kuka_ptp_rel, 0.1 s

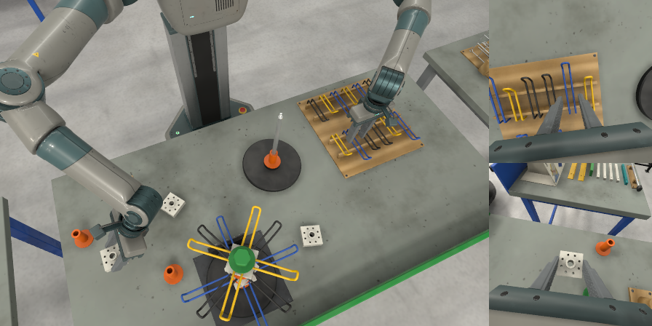R joints 96 44 -123 83 -109 82 -47, 671 -509 76, 2 -55 -84, -100 -3 -1, 57. L joints 81 52 -95 102 -98 79 50, 592 324 52, 0 0 -100, 0 -100 0, 38. Torso joints 725. Base. Camera 975 -267 944, -43 20 -88, 40 92 1

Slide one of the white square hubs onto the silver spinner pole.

R: PTP_REL {A1 1.20, A2 -0.44, A3 0.34, A4 4.12, A5 -0.62, A6 1.15, A7 0.47}
R: GRIP(47.1)
